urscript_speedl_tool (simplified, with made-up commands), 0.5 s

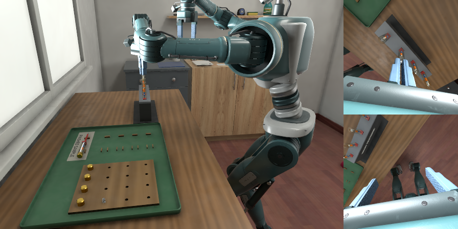R 71 111 1210, 0 100 0, 55 0 84, 110. L -128 240 1097, 0 100 0, -67 1 75, 6. Base. Camera 442, 0 38 93, 100 0 0

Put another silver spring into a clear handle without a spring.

right: speedl(in_tool([0.000, 0.000, 0.000, 0.00, 0.00, 0.00]), a=5)
right: rq_move(0)
left: speedl(in_tool([-0.006, 0.006, 0.013, 0.00, 0.00, 0.00]), a=5)
left: rq_move(255)
set_base([0.000, 0.000, 0.000])
